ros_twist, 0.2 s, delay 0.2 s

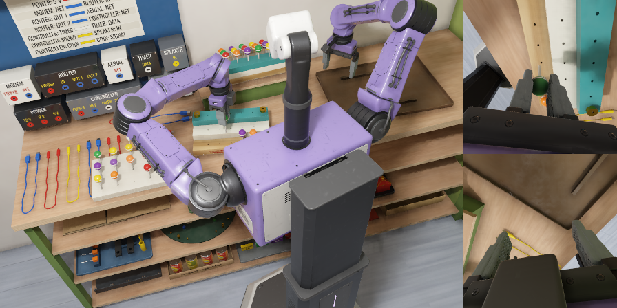R 440 -440 171, 0 0 -100, -90 -44 0, 94. L 454 24 151, 0 1 -100, 68 -73 -1, 24. Base. Camera -591 426 1159, 64 -25 -73, -46 -89 -9

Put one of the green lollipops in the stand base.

right_twist: {linear: {x: 0.000, y: 0.000, z: 0.000}, angular: {x: 0.00, y: 0.00, z: 0.00}}
right_gripper: {position: 0.094}
left_twist: {linear: {x: 0.000, y: -0.001, z: -0.012}, angular: {x: -0.01, y: 0.01, z: 0.00}}
left_gripper: {position: 0.018}
cmd_vel: {linear: {x: 0.000, y: 0.000}, angular: {z: 0.00}}
